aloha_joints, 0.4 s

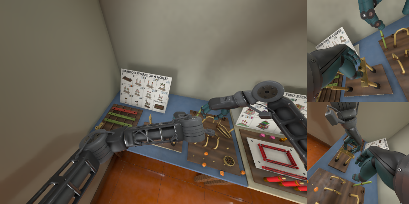R joints 60 54 -43 96 99 -85 -41, 536 -252 279, 0 -1 -100, 24 97 -1, 36, tips 15 21 124, 24 73 126, 7 72 126, -10 40 66. L joints 66 2 -73 93 27 -103 79, 513 -111 202, 2 2 -100, -100 -9 -3, 31, tips 15 -24 124, 24 -70 125, 6 -69 125, -10 -40 66. Torso joints 305. Base. Camera 237 7 716, 64 6 -76, 9 -100 0
[1.160, 0.026, -1.270, 1.622, 0.465, -1.799, 1.373, 0.32, 0.015, -0.024, 0.124, 0.024, -0.070, 0.125, 0.006, -0.069, 0.125, -0.010, -0.040, 0.066, 1.051, 0.949, -0.749, 1.671, 1.728, -1.492, -0.709, 0.37, 0.015, 0.021, 0.124, 0.024, 0.073, 0.126, 0.007, 0.072, 0.126, -0.010, 0.040, 0.066, 0.305, 0.000, 0.000, 0.000]

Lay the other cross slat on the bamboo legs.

[1.177, 0.019, -1.250, 1.626, 0.477, -1.822, 1.362, 0.32, 0.015, -0.023, 0.124, 0.024, -0.070, 0.125, 0.006, -0.069, 0.125, -0.010, -0.040, 0.065, 1.051, 0.948, -0.749, 1.671, 1.728, -1.492, -0.709, 0.37, 0.015, 0.021, 0.124, 0.024, 0.073, 0.126, 0.006, 0.072, 0.126, -0.010, 0.040, 0.066, 0.305, 0.000, 0.000, 0.000]
